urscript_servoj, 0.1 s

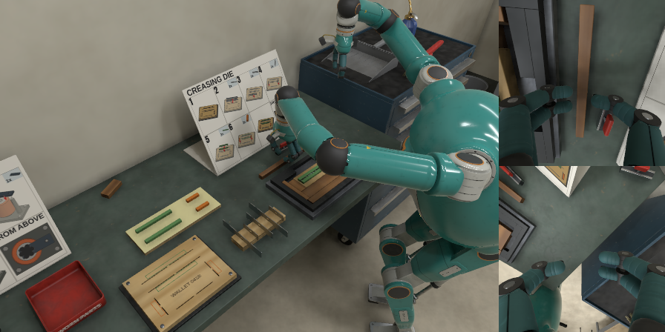R joints 116 91 -51 115 -61 113 -37, 396 -286 212, 0 0 -100, 12 -99 0, 44, tips 0 -31 130, 12 30 131, -12 30 131. L joints 121 36 -79 77 -82 89 30, 554 -1 32, 0 0 -100, 81 -59 0, 24, tips 0 21 130, 12 -20 131, -12 -20 131. Torso joints 381. Base. Camera 478 1067 921, 13 -74 -66, -98 -17 -1
servoj([2.0272, 1.5922, -0.8840, 2.0064, -1.0623, 1.9643, -0.6469]) # right
rq_move(166) # right
set_thumb([0.000, -0.031, 0.130]) # right
set_index([0.012, 0.030, 0.131]) # right
set_middle([-0.012, 0.030, 0.131]) # right
servoj([2.1049, 0.6354, -1.3817, 1.3362, -1.4288, 1.5545, 0.5224]) # left
rq_move(207) # left
set_thumb([0.000, 0.021, 0.130]) # left
set_index([0.012, -0.020, 0.131]) # left
set_middle([-0.012, -0.020, 0.131]) # left
set_torso([0.381])
set_base([0.000, 0.000, 0.0000])

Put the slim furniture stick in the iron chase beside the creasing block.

servoj([2.0979, 0.6084, -1.3925, 1.2886, -1.4213, 1.5723, 0.5039]) # left
rq_move(208) # left
set_index([0.012, -0.019, 0.131]) # left
set_base([0.000, 0.000, -0.0001])
